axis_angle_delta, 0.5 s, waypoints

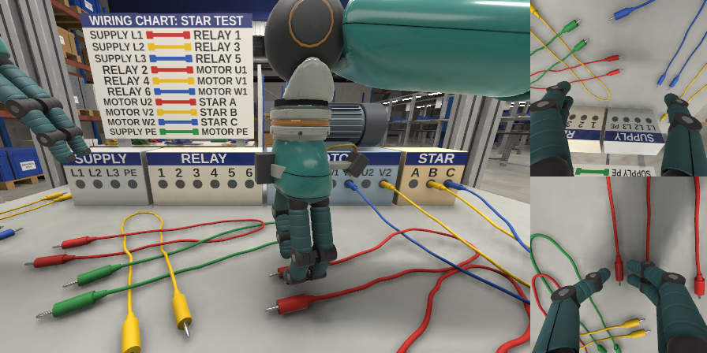R 401 -34 26, 1 0 -100, -97 -26 -1, 22, tips 0 -20 146, 12 19 146, -12 19 146. L 428 309 159, 20 0 -98, -1 100 -1, 126, tips 0 75 145, 12 -74 147, -12 -74 147. Base. Head 0 15. Camera 199 0 184, 97 0 -26, 0 -100 0

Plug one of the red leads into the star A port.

right position: 0.0 0.0 -1.1; gripper: 2.3; thumb: 0.0 0.1 0.0; index: 0.0 -0.1 0.0; middle: 0.0 0.0 0.0
left position: 0.0 0.0 0.0
base: 0.0 0.0 0.0
